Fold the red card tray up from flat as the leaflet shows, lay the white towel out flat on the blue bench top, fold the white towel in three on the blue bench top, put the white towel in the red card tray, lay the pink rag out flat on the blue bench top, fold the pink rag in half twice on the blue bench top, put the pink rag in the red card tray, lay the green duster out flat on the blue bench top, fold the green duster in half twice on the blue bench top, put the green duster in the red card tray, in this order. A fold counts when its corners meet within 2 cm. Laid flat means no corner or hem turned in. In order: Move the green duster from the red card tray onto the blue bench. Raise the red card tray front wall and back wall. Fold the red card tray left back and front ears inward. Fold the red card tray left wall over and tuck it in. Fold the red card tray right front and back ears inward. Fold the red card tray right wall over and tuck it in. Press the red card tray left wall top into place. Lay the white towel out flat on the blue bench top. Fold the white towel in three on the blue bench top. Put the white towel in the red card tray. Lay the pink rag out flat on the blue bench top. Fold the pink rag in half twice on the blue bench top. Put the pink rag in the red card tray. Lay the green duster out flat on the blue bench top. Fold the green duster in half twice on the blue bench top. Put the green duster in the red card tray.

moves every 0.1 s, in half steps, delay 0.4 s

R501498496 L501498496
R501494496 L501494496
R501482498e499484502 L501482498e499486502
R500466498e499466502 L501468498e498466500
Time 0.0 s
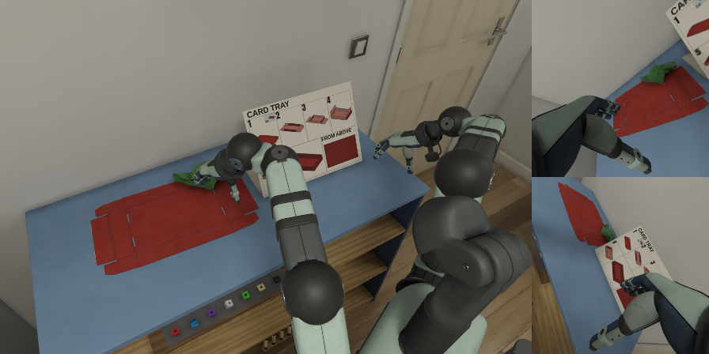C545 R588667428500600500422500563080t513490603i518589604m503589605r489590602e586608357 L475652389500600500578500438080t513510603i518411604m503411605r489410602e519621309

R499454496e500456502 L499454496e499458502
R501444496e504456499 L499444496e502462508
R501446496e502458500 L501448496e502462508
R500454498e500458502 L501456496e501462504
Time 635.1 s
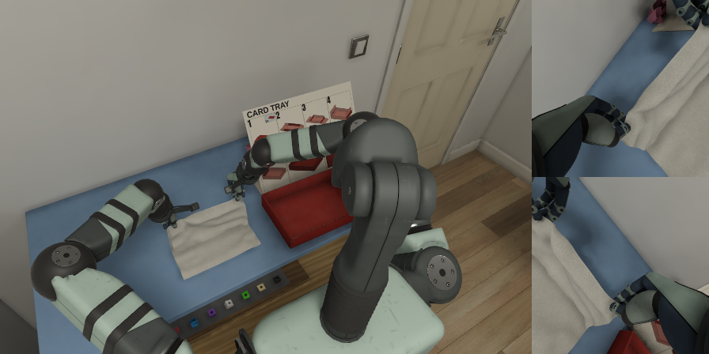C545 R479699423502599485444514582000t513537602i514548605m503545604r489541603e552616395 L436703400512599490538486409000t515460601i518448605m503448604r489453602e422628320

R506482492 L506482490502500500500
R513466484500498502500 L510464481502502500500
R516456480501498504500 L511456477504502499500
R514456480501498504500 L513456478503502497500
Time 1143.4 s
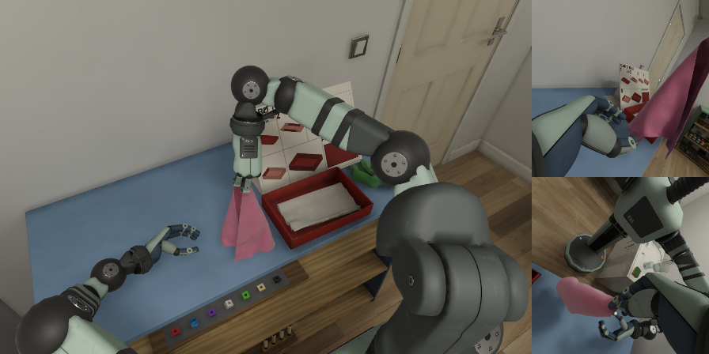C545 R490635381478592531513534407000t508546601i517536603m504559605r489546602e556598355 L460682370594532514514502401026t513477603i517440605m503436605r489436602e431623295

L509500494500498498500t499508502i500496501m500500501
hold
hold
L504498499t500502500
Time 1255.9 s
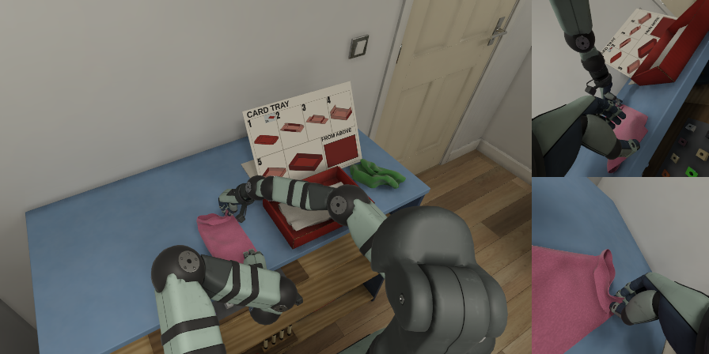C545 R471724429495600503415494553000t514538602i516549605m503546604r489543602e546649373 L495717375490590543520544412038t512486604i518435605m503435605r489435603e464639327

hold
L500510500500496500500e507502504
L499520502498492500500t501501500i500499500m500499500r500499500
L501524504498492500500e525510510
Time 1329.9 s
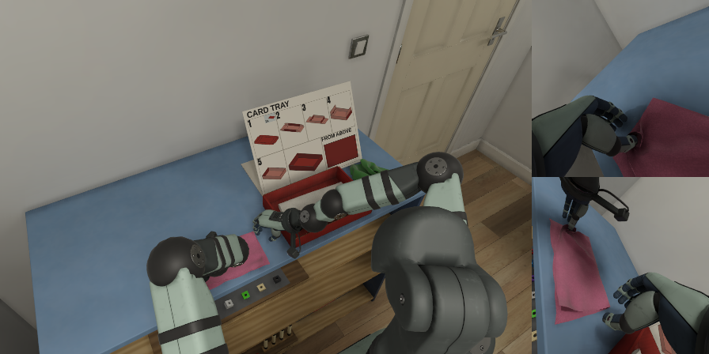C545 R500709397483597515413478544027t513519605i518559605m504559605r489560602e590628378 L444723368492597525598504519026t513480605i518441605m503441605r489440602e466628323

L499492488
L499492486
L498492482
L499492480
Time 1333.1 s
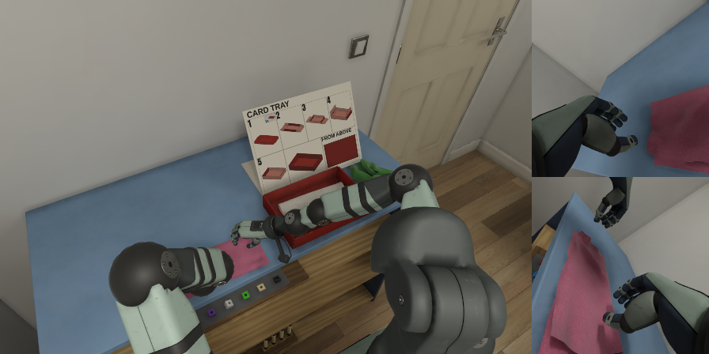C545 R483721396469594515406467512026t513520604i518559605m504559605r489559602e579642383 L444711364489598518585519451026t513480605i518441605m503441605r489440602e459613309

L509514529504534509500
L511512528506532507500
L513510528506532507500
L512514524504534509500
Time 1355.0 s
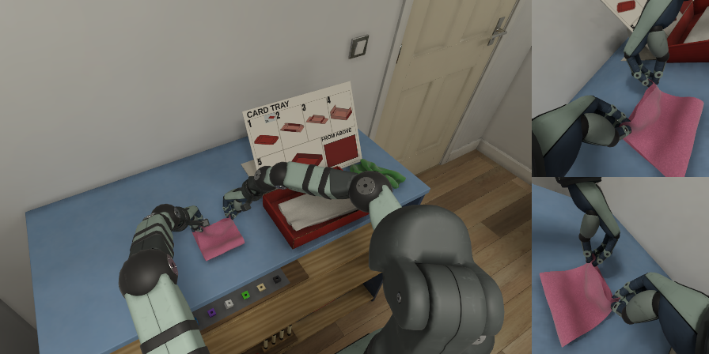C545 R474716418489596475419506558000t512540601i518547605m503545603r489543602e555646378 L452717407528596497509494401000t513462603i519452605m503454604r489457602e455638321

R498514500 L497512505
R500508500 L499506502
hold
hold
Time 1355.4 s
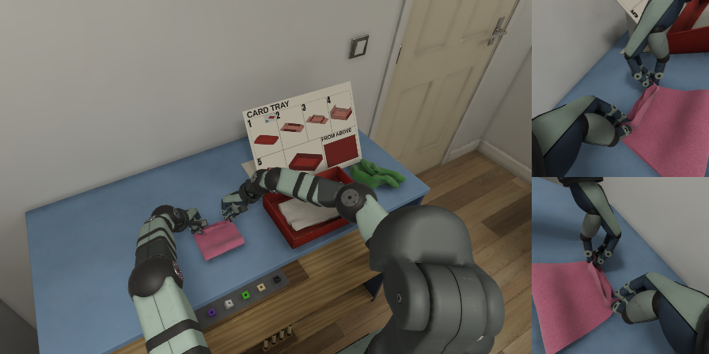C545 R473722421490596474419508558000t512540601i518547605m503545603r489543602e551652376 L451723410528596495509492401000t513462603i519452605m503454604r489457602e455645324

hold
hold
hold
R505496495 L503496495
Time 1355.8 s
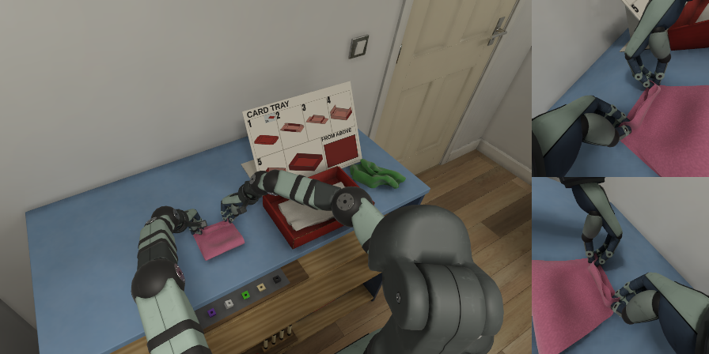C545 R472724421490596474419508558000t512540601i518547605m503545603r489543602e550653376 L450724410528596495509492401000t513462603i519452605m503454604r489457602e455647324

hold
hold
hold
hold
R502500500 L500498498
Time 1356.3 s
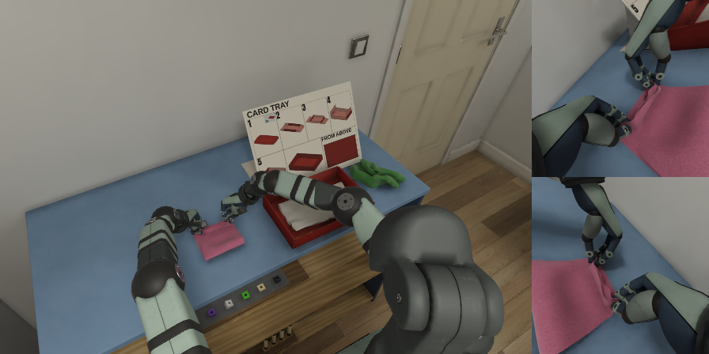C545 R473723421490596474419508558000t512540601i518547605m503545603r489543602e551652376 L450724410528596495509492401000t513462603i519452605m503454604r489457602e455646324

R501500504 L500498500
R501500504 L500500500
R500500502t502509496
R498500500502500501500t502505498i499492497m500500501r500501500 L500498500502500500500t501492497i499508497m500501500r500499500
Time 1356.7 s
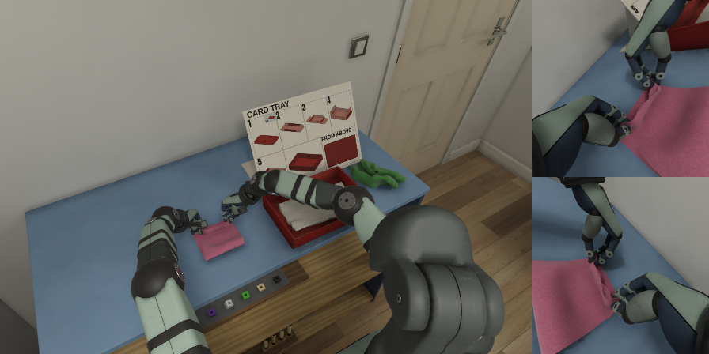C545 R473723421490596474419508558000t512540601i518547605m503545603r489543602e551653376 L450724410528596495509492401000t513462603i519452605m503454604r489457602e455646324

R498498499t501496501i499498499m500503501r500505500 L500496502504500501500t500501500i499503499m500499501r500496500
R498498499502500501500t500489503i499503500m500505502r500508500 L500496502505500503500t499509502i499497500m500496502r500492500
R498498500505500503500m500503501r500506500 L503496503t499508502i499499500m500498501r500494500
R498496500507500504500t501487502i500507500m500505501r500506500 L503496503505500503500t500511502i499495500m500495501r500493500
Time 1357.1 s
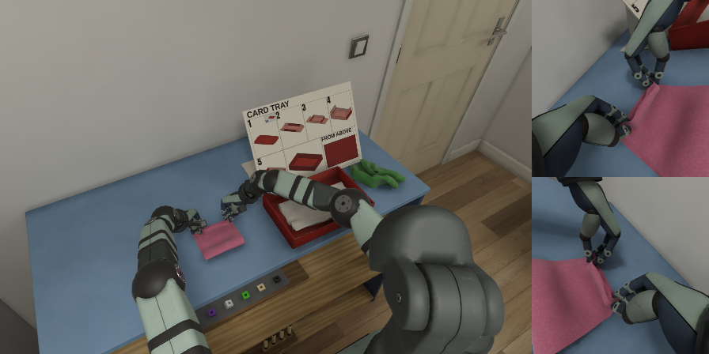C545 R472724422490596474419507558000t512540602i518547605m503546603r489543602e549654376 L450724411528596496509493401000t513462603i519452605m503454604r489457602e455648324

R498496500t500495501i500503501m500502501r500502500 L500496502505500505500t500504500i500499500m500499500r500498500
R498496500505500503500t500495500i500504500m500505500r500504500 L500496502505500505500t500504500i500496500m500496500r500496500
R496496499507500504500t500499500i500501500m500502500r500502500 L500496502507500502500t500500499i501500500m500499500r501500500
R498494500507502504500t500496500i500504500m500505500r500505500 L500496502507500502500t500503500i500496500m500496500r500497500
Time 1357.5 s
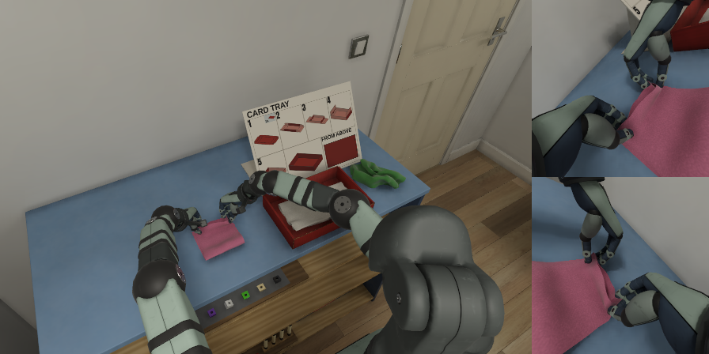C545 R471724423488597477419503558008t512529604i517550605m503550605r489551602e550654376 L450724413527596499509496400007t512471605i517451605m503451605r489450602e455647324

R498496500505500503500t500499500i500501500m500501500r500501500 L500496502507500504500t500501500i500499500m500499500r500499500
R498496500505500505500t500496500i500504500m500504500r500504500 L501496504507500504500t500504500i500495500m500496500r500496500
R498496499507500504500t500493500i500506500m500506500r500506500 L503496503505500503500t500507500i500493500m500493500r500493500
Rt500493500i500507500m500507500r500507500 Lt500509500i500491500m500491500r500491500
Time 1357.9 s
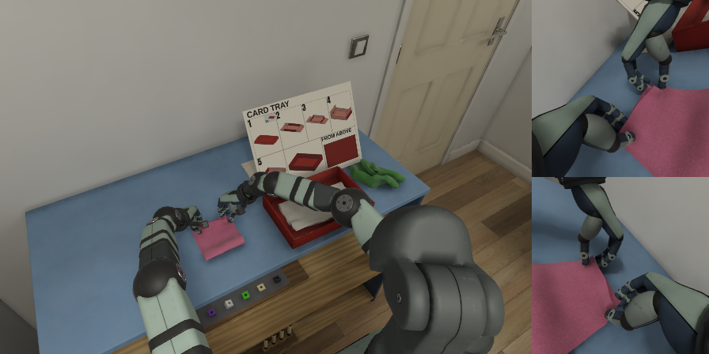C545 R469723424485597482419499558016t512525604i517554605m503554605r489554602e550654376 L449723414524597503509501400013t513474604i518448605m503448605r490447602e455647324

L501498498i500494500
hold
Lr500499500
R501498496t500501500i500499500m500498500r500499500 L503498495502500501500t500499500i500501500m500502500r500502500
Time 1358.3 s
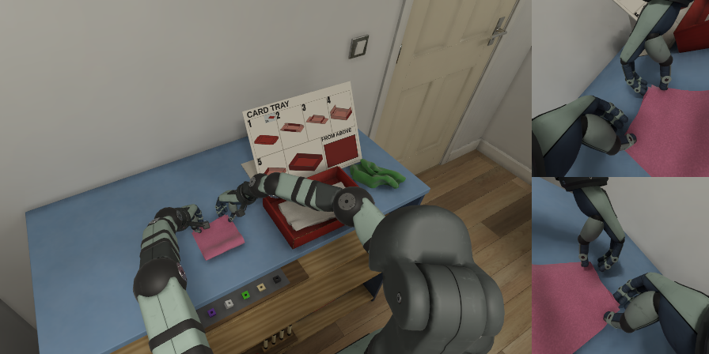C545 R469723425483597485419495558028t512519605i517560605m503560605r489560602e551653377 L449723415522597506509505401026t512480604i518441605m503441605r490441602e456646324

R500494494506498507500 L507492488509502502500
R500488490512498514500t500502500m500499500r500498500 L512484481517504504500t500498500i500502500r500501500
R499484486514498515500t500503500i500499500r500497500e533504515 L515478478522506505500t500497500i500502500r500502500
R498486484515496517500t501511498i500494499m500497499r500496500 L518480475522506505500t501488498i500507499m500504499r500504500
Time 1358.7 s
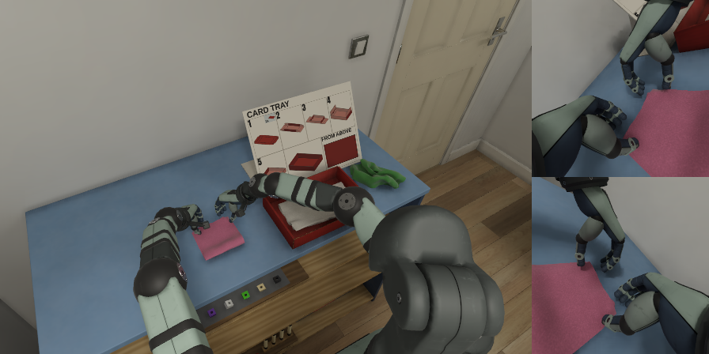C545 R468723425483597485419495558032t512517604i517562605m503562605r489562602e551653377 L449723415522597507509505401033t512484604i518438605m503438605r489437602e456646324

R499494486515496517500t500502500i500497500m500497500 L523490467519506503500t500498500i500503500m500504500r500503500
R499500486514496515500t500504499i500497500m500498500r500496500 L531500459519506503500t500496499i500503499m500502499r500504500
R498504482514496515500t501514496i500492498m500495499 L533504452519506503500t501486496i500508498m501505499
R499506482512498516500t500500501i500498500m500498500 L530506453519504503500t500500501i500501500m500502500
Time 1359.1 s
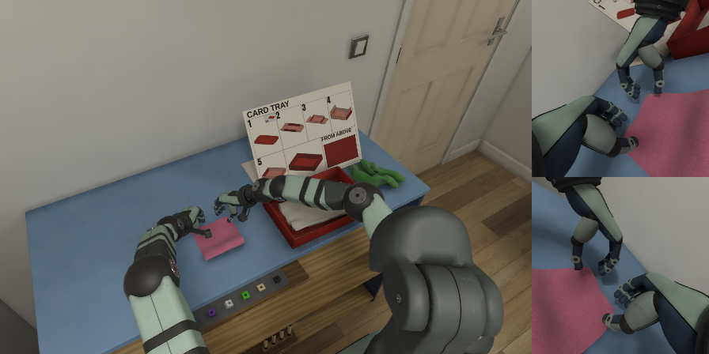C545 R467720423473596494419480555026t513521604i517560605m503560605r489559602e559653380 L452719411519596521505520402026t513479604i518441605m503440605r490440602e454637321

R501512487507498511500t500504500i500497500 L518514473t501492498i500505499m500503499
R501516496t501512496i500492498m501495499 L506522490504502501500t499508503i500496502m500499501
R500516500t500498500i500501500m500500501 L501520498t500505501i500498501
R500510498t500493502i500503501m500500501 L500512498m500499501
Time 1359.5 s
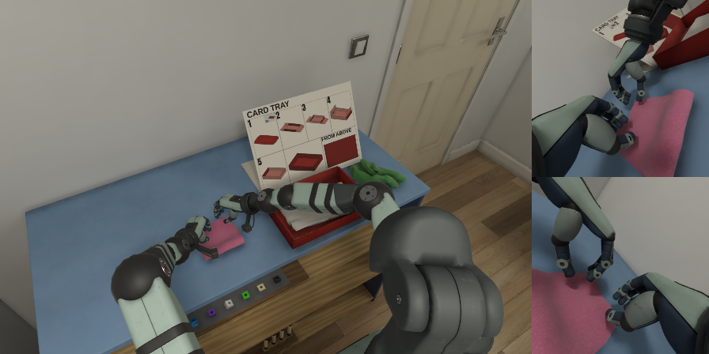C545 R466721420462592503421465550010t513531602i517553604m503556604r489556602e565655382 L458720403517592534501534406010t513469602i518448604m504445604r490444602e452632317

R501504496t499488503 L501506498t500503500
R503504495 L501506498
L501504498
R502500500
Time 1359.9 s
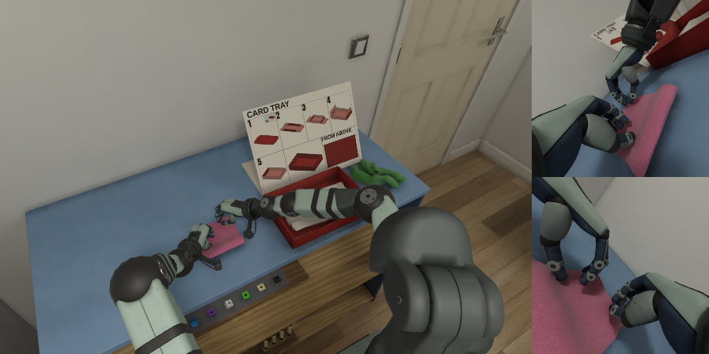C545 R466724420460592504421464550010t513530603i517552604m503555605r489555602e564657382 L459724402517592535500536407018t513475604i518445605m503444605r490444602e451635318

Rt500498501
Rt500497501 Lt500502501
hold
Lt499503501
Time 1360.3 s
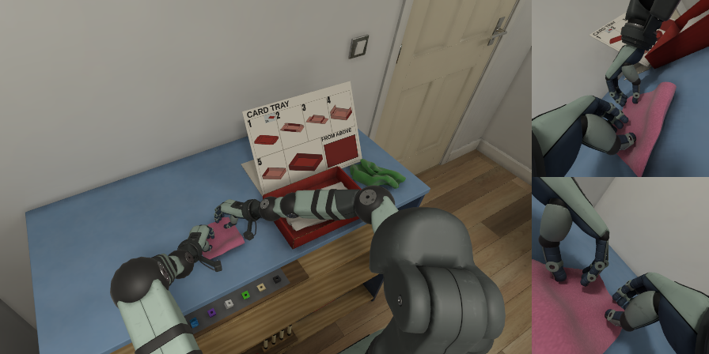C545 R466725420460592504421464550017t513525604i517555605m503555606r489555602e564658382 L459725402517592536500536407018t513475604i518445605m503444605r490444602e451636318

R501502498t499497500
R500504498 L500502500
R505504495t499496500 L500504498t500504501
R513504486 L500504494
R520504481 L500502490
R521502476t500494501 L500502490t499505501
R521502476 L501500489t499506501
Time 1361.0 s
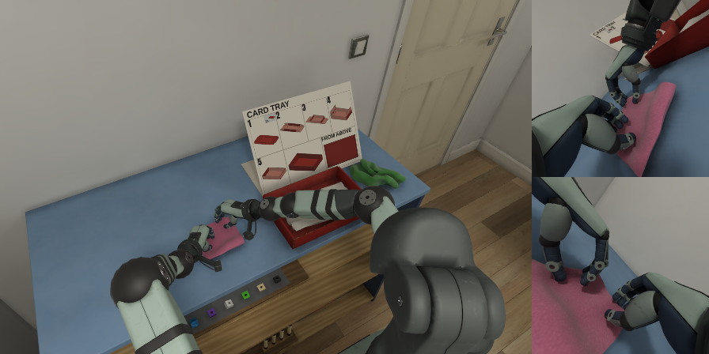C545 R466725420460592504421464550017t513525604i517555605m503555606r489555602e564658382 L459725402517592536500536407018t513475604i518445605m503444605r490444602e451636318

R521502476t500493502 L503500487
R519504477 L503502489t499506501
R518506475t499493502 L504502491
R518506475t499492502 L506502490
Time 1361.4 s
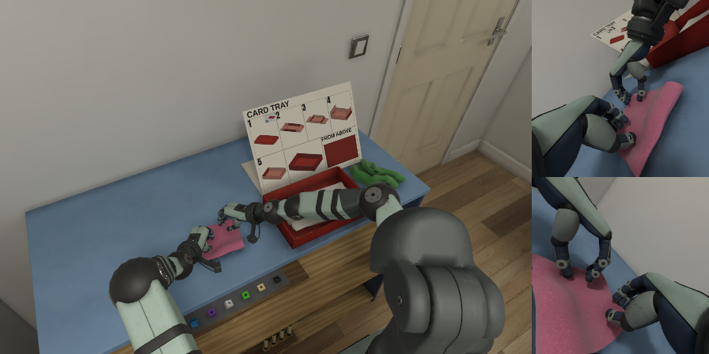C545 R470725416460592504421463550017t513525603i517555605m503555606r489555602e569656383 L459725400517592536500536407017t513475604i518445605m503444605r490444602e450635318

R516506473 L506502492
R517506471t499491502 L507502494
R517506471t500490501 L505502495t499506501
R517506471 L507502494
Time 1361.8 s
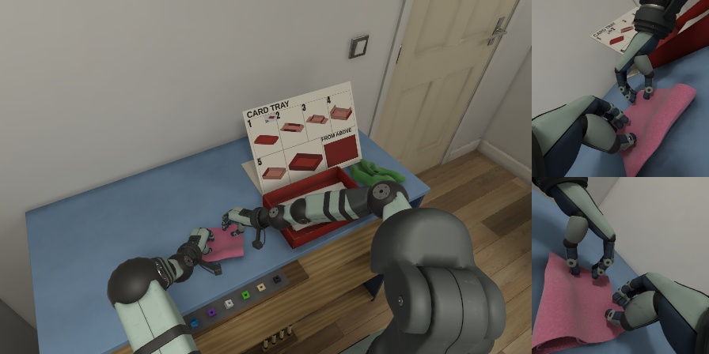C545 R474725411460592504421463550016t513526604i517555605m503555606r489555602e573654383 L459725399517592536500536407019t513476605i518445605m503444605r490444602e450634317

R517506471t500489501 L506504492
R517506471e517504502 L508504492t500505500
R517506471 L508504492
R513506478 L509504494
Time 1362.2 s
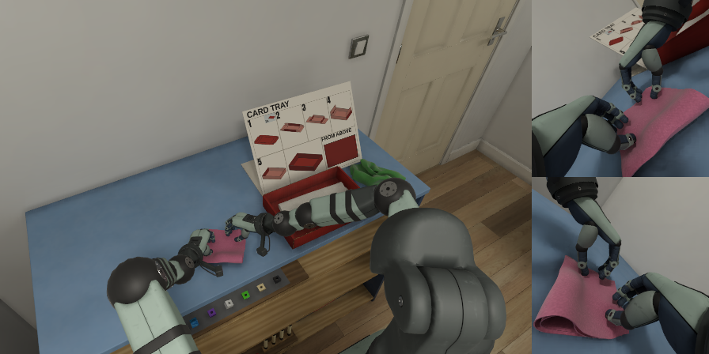C545 R477725406460591504421463550017t512525604i517555605m503555606r489555602e576652384 L460725398517592536500536407019t512476605i518445605m503444605r490444602e450634317

R507506488 Lt501505501
hold
Rt500491501
Lt501505501
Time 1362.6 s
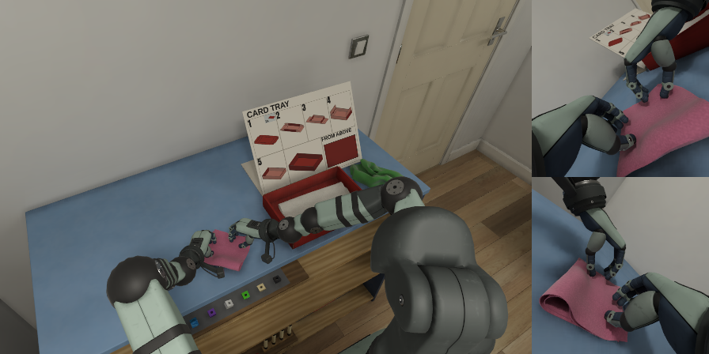C545 R480725400460591504421463550019t512524604i517555605m503555606r489555602e580652384 L461725397517592536500536407019t512477604i518445605m503444605r490444602e451633317

R506506490t501491501 L503502497
R510506481 L507502494t502505501
R513508476 L511504493
R514508472 L511504493
R514508472 L511502493
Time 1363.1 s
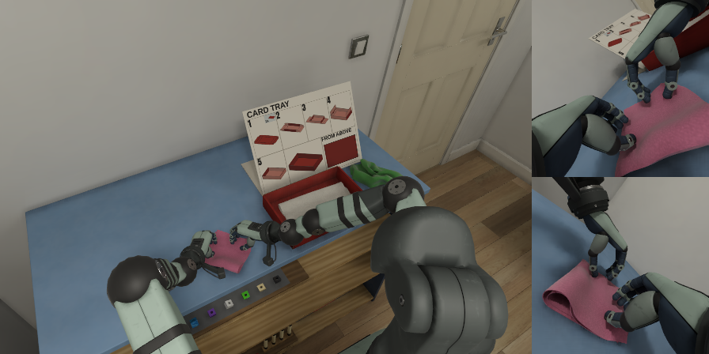C545 R480725400460592504421463550019t512523604i517555605m503555606r489555602e580652384 L462725397517592536500536407020t512477604i518445605m503444605r490444602e451633317

R510508473 L511504493t501504501
R508506473 L513504493
R509506471 L513504493t500504501
R509506471 L511504495t500504501
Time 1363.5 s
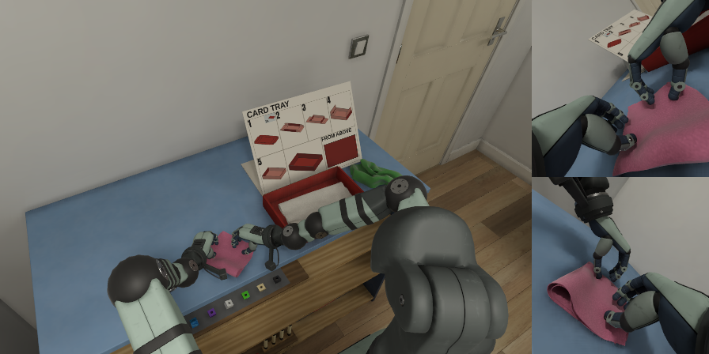C545 R482725395460591504421463550019t513523604i517555605m503555606r489555602e582651384 L463725396517592536500536407020t513477604i518445605m503444605r490444602e451632317

R509506471t500492502 L513502495
R510506473 L515502492
R510506473 L515502492
R508506473e504510501 L515502494
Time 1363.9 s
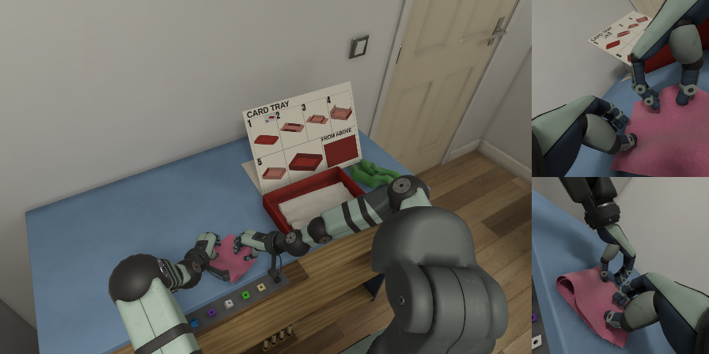C545 R484725390460592504421463550019t513523604i517555605m503555606r489555602e583651384 L465725395517592536500536407020t513477605i518445605m503444605r490444602e452632318

R508506473 L515502494t500503501
R507506480t500491501 L511502495
L507502496
Lt500503500
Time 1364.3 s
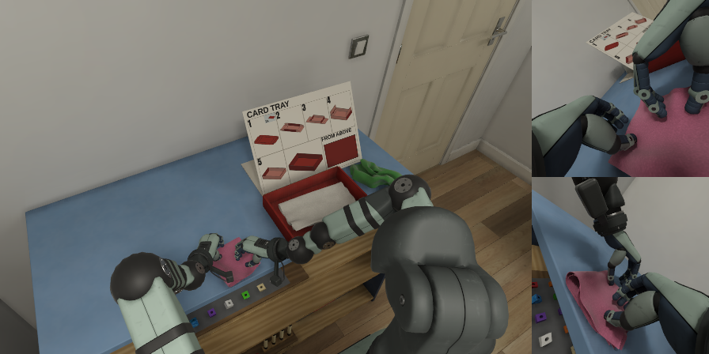C545 R485724385460592504421463550019t513524605i517555605m503555606r489555602e583651384 L468724394517592536500536407020t513477605i518445605m503444605r490444602e453631318

hold
Lt500503500
hold
R501502496t500491500 L501500498
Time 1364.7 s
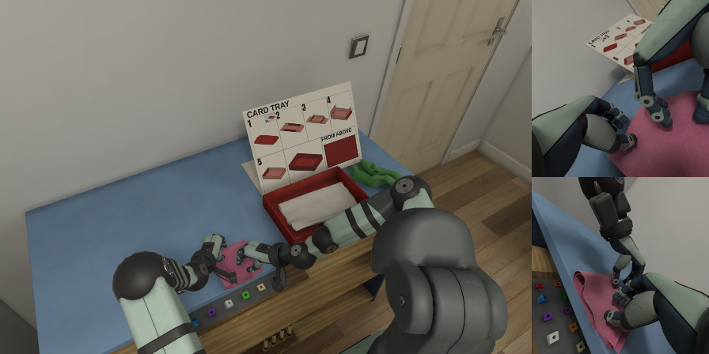C545 R486724382460592504421463550019t513523605i517555605m503555606r489555602e584651384 L469724393517592536500536407020t513477605i518445605m503444605r490444602e453631318

R501490496 L501488498t500502500
R503476495502500500500t500491500i500501500m500501500r500501500 L503474495t500504500i500498500m500499500r500498500
R511476495510504498500t500493500i500503500m500502500r500503500 L506474474502498501500t500501500
R521486493519508495500t500502500m500503500 L509482452503496505500i500498500m500498500
R527492491521508495500i500504500m500504500r500504500 L509486444504496507500i500497500m500497500r500498500
R527494491521508495500 L505490445504496507500i500498500m500498500
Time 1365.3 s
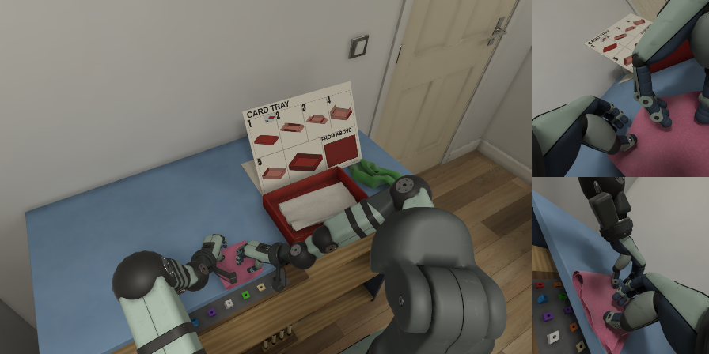C545 R486723382461592504421464550025t513517605i517555605m503555606r489555602e584649384 L469723393517592535500536407022t512479605i518445605m503444605r490444602e454628317

R527500491515506500500t500500499i500504500m500504500r500504500 L503494446504496507500t500502500i500497500m500497500r500497500
R528506487507502504500t500501500i500501500m500501500r500501500 L505496447506494507500t500501500i500499500m500499500r500499500
R529508484503500505500t500497500i500504500m500504500r500504500 L515502451506494509500t500504500i500497500m500496500r500496500
R529508483503500505500t500499500i500501500m500501500r500501500 L521506453507494511500t500501500i500499500m500499500r500499500
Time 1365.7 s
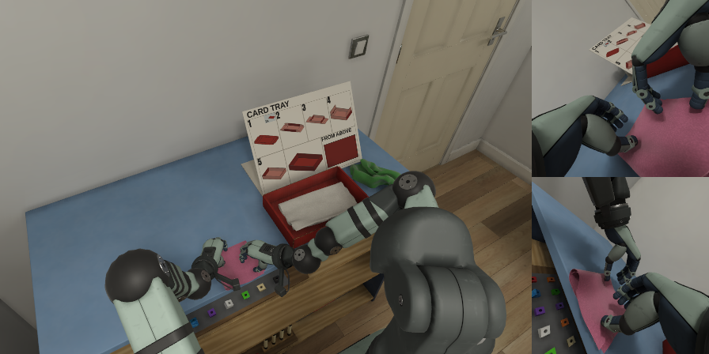C545 R491720381464592518422460549029t513517605i517558605m503559606r489559602e585647384 L471719384513592538501538408025t512480605i518442605m503442605r489442602e453623313

R521512484503500505500t500496500i500504500m500504500r500504500 L523506453507494511500t500504500i500496500m500496500r500496500
R511514487503500505500 L519508454506494509500t500501500i500499500m500499500r500499500
R504510493t500498500 L515516467505496505500t500504500i500496500m500497500r500497500
L508520482505498503500m500498500r500498500
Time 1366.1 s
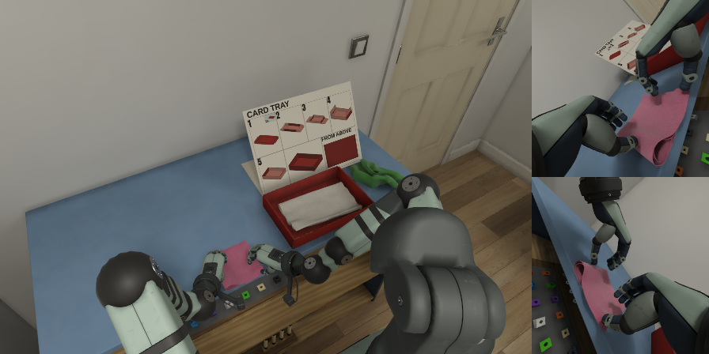C545 R497721379462589524424455548033t513517605i517562605m503562606r489562602e589651384 L473719373505590542502542409030t512482605i518440605m503439605r489439602e452622312

L504514491
hold
hold
hold
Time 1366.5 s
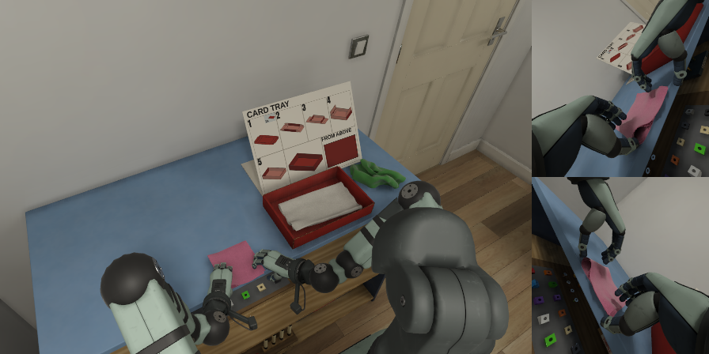C545 R499724377460588525426452547038t513514605i517565605m503565606r489565602e590656384 L476721365498589546503546411035t512484605i518436605m503437605r489436602e450630316

hold
hold
hold
hold
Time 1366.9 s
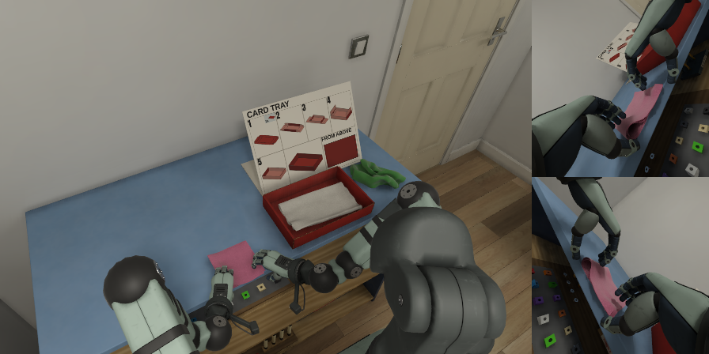C545 R499724377460588525426452547038t513514605i517565605m503565606r489565602e590656384 L477723365498588547503547412038t512486605i518435605m503435605r489435602e450632316

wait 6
L511502501
L518506508
L514508505
L504508501
L500510498
L498510499
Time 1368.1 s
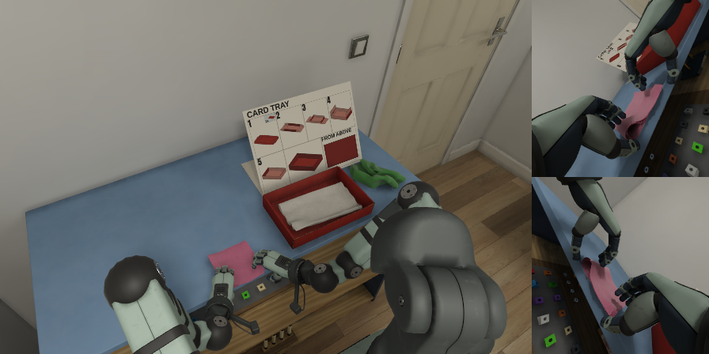C545 R499724377460588525426452547038t513514605i517565605m503565606r489565602e590656384 L478723366498588547503547412038t512486605i518435605m503435605r489435602e452632317

L495510495
L492508494
L492504494
L492502494
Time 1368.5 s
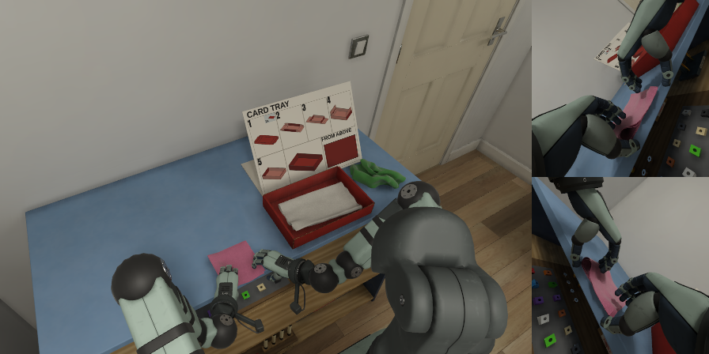C545 R499724377460588525426452547038t513514605i517565605m503565606r489565602e590656384 L479725367498588547503547412038t512486605i518435605m503435605r489435602e452634318

L494502491
L496502491
L496502491
L494502493
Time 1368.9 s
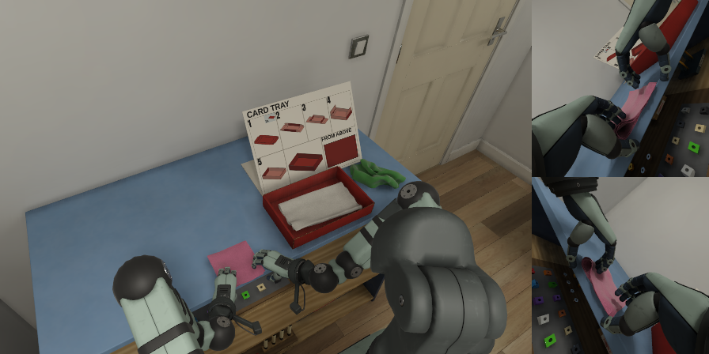C545 R499724377460588525426452547038t513514605i517565605m503565606r489565602e590656384 L477727366498588547503547412038t512486605i518435605m503435605r489435602e451636319

L494502493
L494500493
hold
hold
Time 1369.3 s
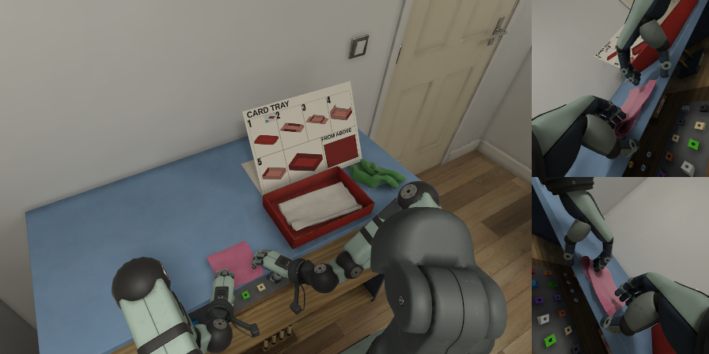C545 R499724377460588525426452547038t513514605i517565605m503565606r489565602e590656384 L476727365498588547503547412038t512486605i518435605m503435605r489435602e451637319

hold
hold
L499500496
hold
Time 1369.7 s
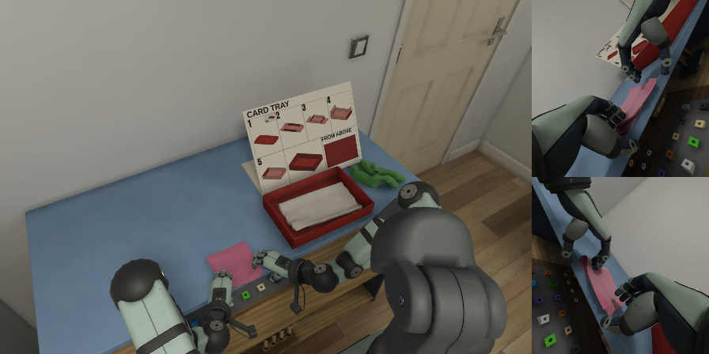C545 R499724377460588525426452547038t513514605i517565605m503565606r489565602e590656384 L475727365498588547503547412038t512486605i518435605m503435605r489435602e450638318

L499500496
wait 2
L501500498t501499500i500501500m500501500
L506502499i500502500r500501500
L506504500
L504504499t500498500m500502500r500502500
L504504499t500496500i500501500m500501500r500504500
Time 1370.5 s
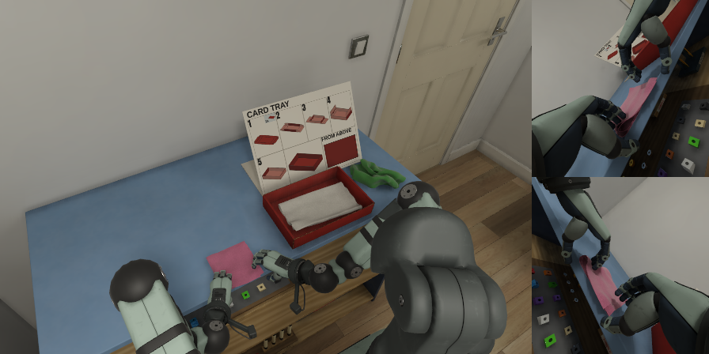C545 R499724377460588525426452547038t513514605i517565605m503565606r489565602e590656384 L475728365498588547503547412038t512486605i518435605m503435605r489435602e450638318

L504504499t500491498i500504499m500502499r500506500
Lt500499500i500501500m500501500r500501500
Lt500502500r500498500
hold
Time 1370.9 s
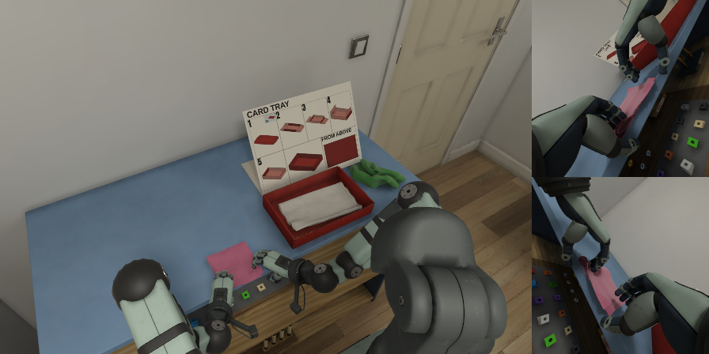C545 R499724377460588525426452547038t513514605i517565605m503565606r489565602e590656384 L476729365498588547503547412035t513484605i518437605m503437605r489437602e451639319

hold
R494508491 Lm500501500
R486516487m500499500
R489516490 Lm501502500
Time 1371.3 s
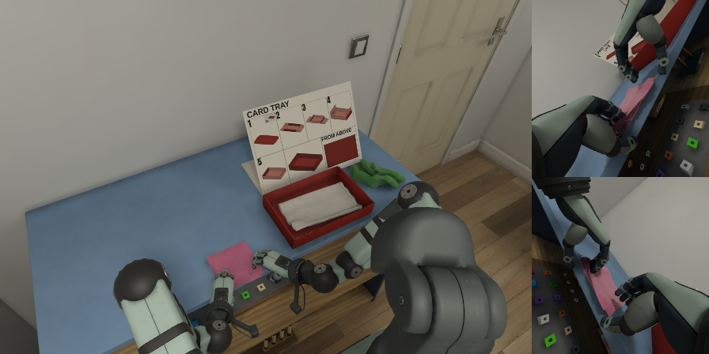C545 R499724377460588525426452547038t513514605i517565605m503565606r489565602e590656384 L476729366498588547503547412033t513483604i518437605m503437605r489438602e451639319

R497510497t500501500i500499500r500499500
R500508500e500510500
R500508500 Lm500502500
R502506500 Li499501500
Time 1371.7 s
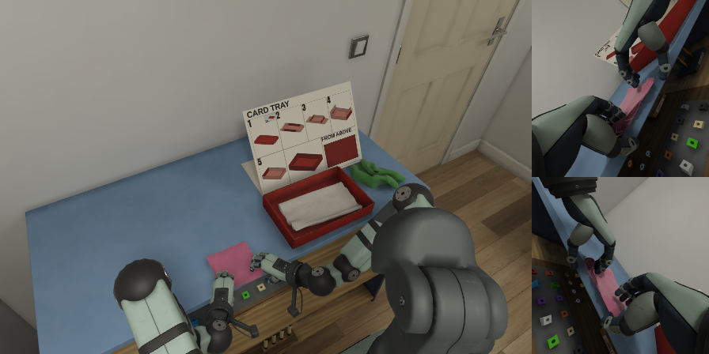C545 R497726375460588525426453547038t513514605i517565605m503565606r489565602e586659384 L476729366498588547503547412034t513483604i518437605m503437605r489437602e451639319

R502502500t500501500i500499500m500499500r500499500
R502502501
R502500501t500502500i500498500m500498500r500498500
R502500501t500501500
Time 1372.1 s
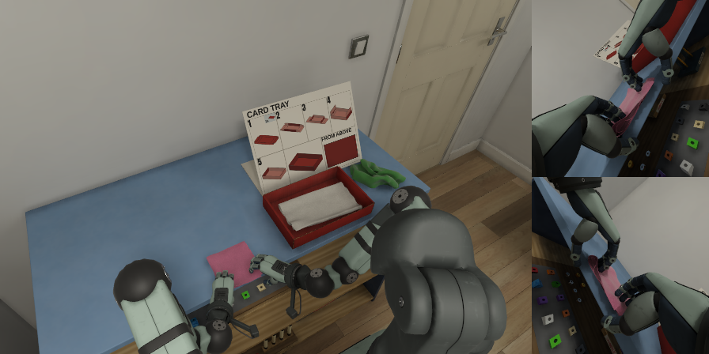C545 R497728376460588525426452547037t513515605i517564605m503564606r489565602e586660384 L476729366498588547503547412033t513483604i518438605m504437605r489437602e451639319

R500500502t500502500i500498500m500498500r500498500
R500500502 Li501500500
R500500502
hold
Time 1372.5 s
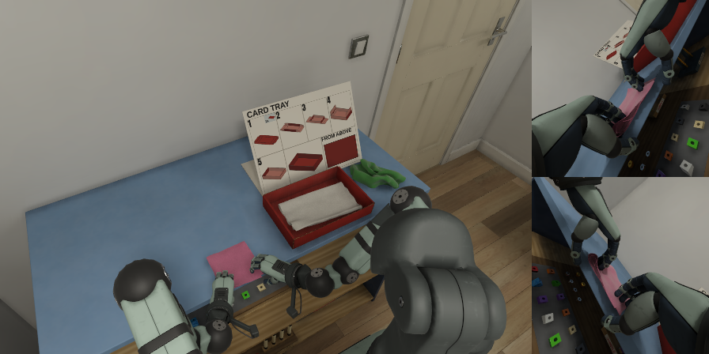C545 R497728377460588525426452547034t513516605i517562605m503563606r489563602e587660384 L476729366498588547503547412033t513483604i517438605m503437605r489437602e451639319

Lm500502499
hold
hold
Rm500500499
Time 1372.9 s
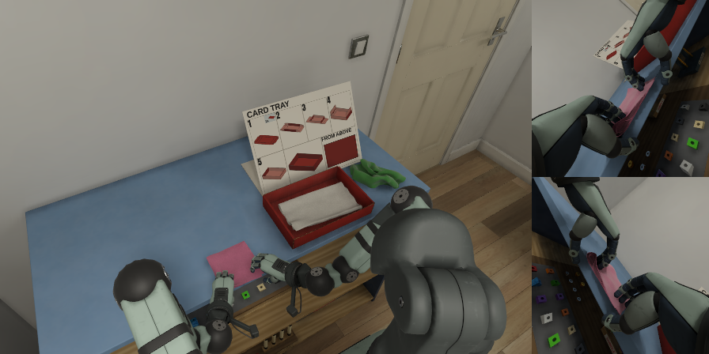C545 R497728377460588525426452547031t513517605i517561605m503561605r489562602e587660384 L476729366498588547503547412033t513483604i518438605m503438605r489437602e451639319

hold
R500502498 Lm500502500
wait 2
Rm500500501
hold
Rt500501500i500499500m500499501r500499500 Lt500499500i500502500r500502500
L501500498t500495500i500503500m500501500r500505500
R500502498t500502500i500498500m500498500r500498500 L502502500t500499500i500501500r500501500
Rt500504499r500496500 Lt500498500i500502500r500503500
R500504498t500509498i500495499m500497499r500494500 Lt500493499i500505499m500503500r500504500
R499502496t500502500i500498500m500497500r500499500 L501500498t500498500i500504500r500502500
